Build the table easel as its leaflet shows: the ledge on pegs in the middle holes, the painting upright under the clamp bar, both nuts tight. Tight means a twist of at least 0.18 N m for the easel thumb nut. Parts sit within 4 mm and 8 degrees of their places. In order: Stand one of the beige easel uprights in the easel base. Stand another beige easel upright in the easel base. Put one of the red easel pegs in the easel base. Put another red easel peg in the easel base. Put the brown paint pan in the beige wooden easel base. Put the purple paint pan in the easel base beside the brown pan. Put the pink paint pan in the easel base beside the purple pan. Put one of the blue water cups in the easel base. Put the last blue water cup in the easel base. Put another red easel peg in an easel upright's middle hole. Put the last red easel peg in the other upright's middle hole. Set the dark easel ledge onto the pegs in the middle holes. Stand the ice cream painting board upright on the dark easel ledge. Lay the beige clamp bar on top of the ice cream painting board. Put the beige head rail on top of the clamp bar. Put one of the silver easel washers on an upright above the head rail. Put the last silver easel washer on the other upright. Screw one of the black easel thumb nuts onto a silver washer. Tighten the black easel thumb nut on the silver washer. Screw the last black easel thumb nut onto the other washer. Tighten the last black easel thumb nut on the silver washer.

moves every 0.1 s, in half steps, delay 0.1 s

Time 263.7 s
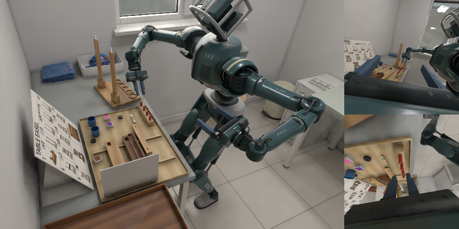C538 R467692537529573438588505547024e470644644 L542644439429487569569500572110e639636444

R506532494496508488500
R504530498
R500518500500500500500
R500506500
hold
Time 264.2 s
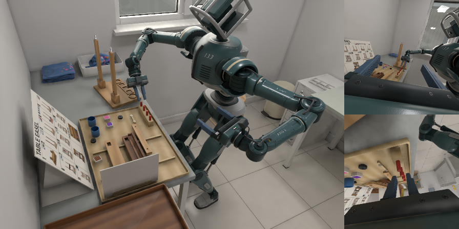C538 R468698536531571437590501544024e470647643 L542644439429487569569500572110e639636444

hold
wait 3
R498506500
R498512500
R498518500
R498522500
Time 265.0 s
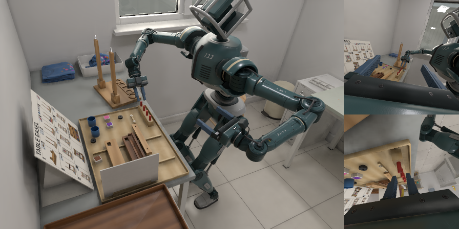C538 R467700536531571437590501544024e470648643 L542644439429487569569500572110e639636444

R498524500500502500500
R498524500
R498520500
R498518500
R500514500
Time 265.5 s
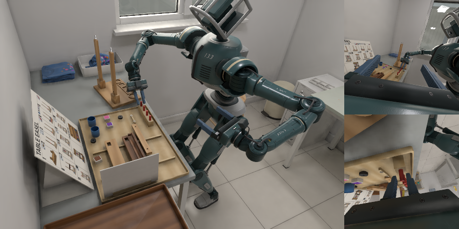C538 R467705536530571436590501543024e470650643 L542644439429487569569500572110e639636444

R500510500
hold
hold
hold
R500500500500500500475
hold
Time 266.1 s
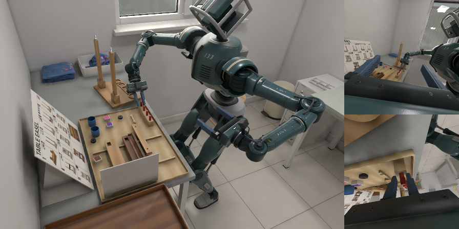C538 R467707536530571436590501543021e470651642 L542644439429487569569500572110e639636444

hold
hold
hold
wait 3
R500494500
R500490500
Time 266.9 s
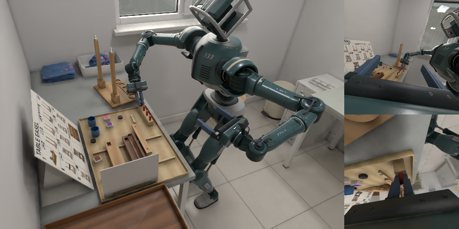C538 R467706536530571436590501543010e470651642 L542644439429487569569500572110e639636444

R498484500
R498480500
R500476500
R500474500
R498476500
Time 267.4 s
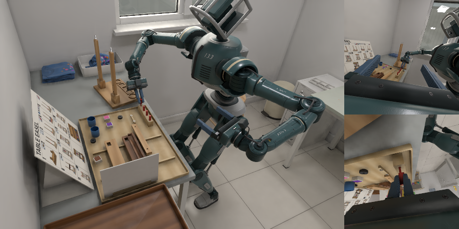C538 R467702536530571436590501543010e470649643 L542644439429487569569500572110e639636444

R498478500
R498480498
R500484500
R502488500e498488500
R502492500
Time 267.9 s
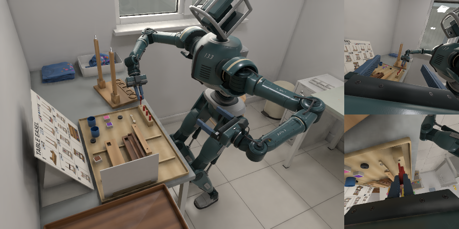C538 R466696536530571436590501543010e470647644 L542644439429487569569500572110e639636444

hold
R500498500
hold
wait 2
R500490504502496504500
R498482508504492508500
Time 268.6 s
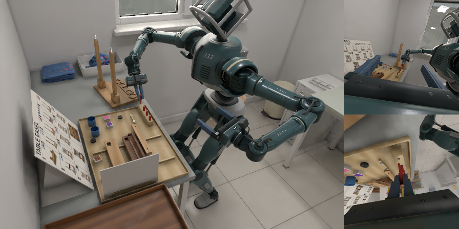C538 R467696536530571436590501544010e470646644 L542644439429487569569500572110e639636444

R494484516504488516500
R492492524506484522500
R492496526506480524500
R492498526506480524500
R492498526506480524500
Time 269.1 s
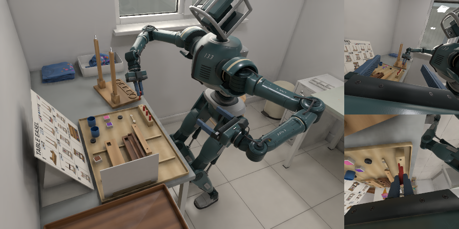C538 R465692541526579444582513556010e471643646 L542644439429487569569500572110e639636444

R492498526506480524500
R490498526508480524500
R490498526508482524500
R492498526506482524500
R492498528506480524500
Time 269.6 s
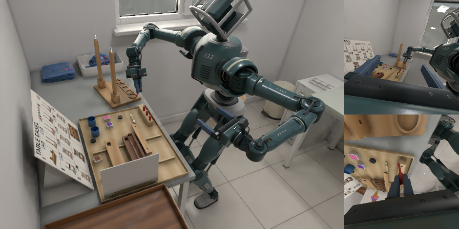C538 R463692547517586451568525569010e472641648 L542644439429487569569500572110e639636444

R490498528506480524500
R490498526506480524500
R490498526508480524500
R490498526508480524500
R490498526506482524500
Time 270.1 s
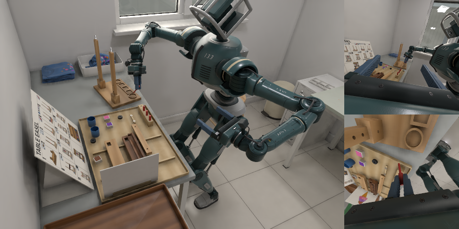C538 R461691554505591459545535582010e475639652 L542644439429487569569500572110e639636444

R490496526506482524500
R490496526506480526500
R492496524506480526500
R490498524506480524500
R488498524508480524500
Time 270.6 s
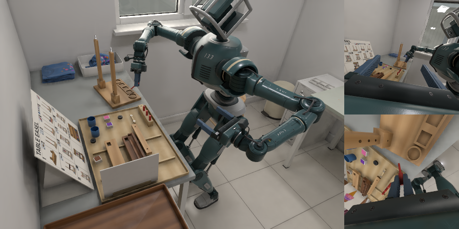C538 R458690561490592463521538590010e479638656 L542644439429487569569500572110e639636444

R486498526508482524500
R484498530506482524500
R476504538506480524500
R466508544506480524500
R458510550506480524500
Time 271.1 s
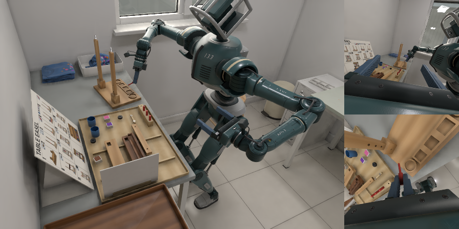C538 R454690568477591466499535594010e484638661 L542644439429487569569500572110e639636444

R458510552506482524500
R458512552506482524500
R458514550506482524500
R458512548506480526500
R460510550508480526500
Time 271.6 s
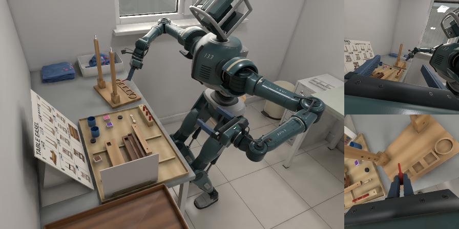C538 R443694582463586465473526593010e497637670 L542644439429487569569500572110e639636444

R460508550508482524500
R458508550506482524500
R456508550506480524500
R458510552506480524500
R460510552506482526500
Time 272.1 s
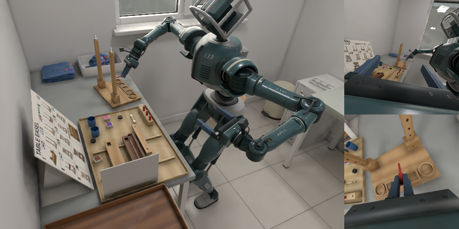C538 R433696594452579462454514588010e504636673 L542644439429487569569500572110e639636444

R458514548506482524500e518504508
R452532528506484520500 Le498496498
R448550508504488514500
R452552490502494508500
R460546480
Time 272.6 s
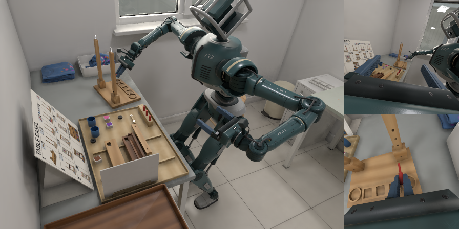C538 R421703603444571458440500580010e504637673 L542644439429487569569500572110e639635444

R470528476
R476514480
R486504490
R496500496
hold
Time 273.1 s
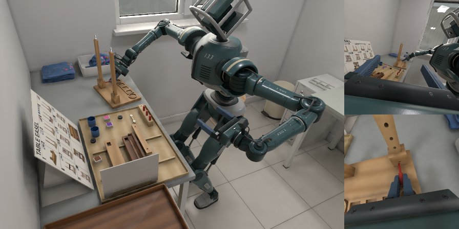C538 R413710599443570458440499580010e495640668 L542644439429487569569500572110e639635444

hold
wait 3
R498500500
R496500502
R494500502
R494498500
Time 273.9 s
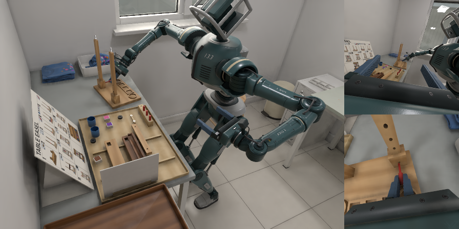C538 R413710599443570458440499580010e494640668 L542644439429487569569500572110e639635444

R494498496
R494500496
R494502496
R494500496
R502500502
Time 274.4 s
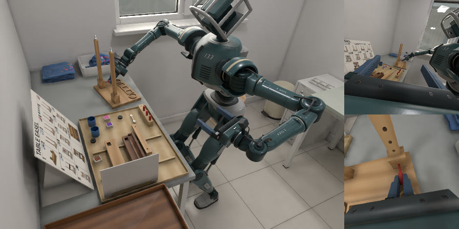C538 R411710598443570458440499580010e493640668 L542644439429487569569500572110e639635444

hold
hold
R500500500
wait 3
R498500498
R496500496
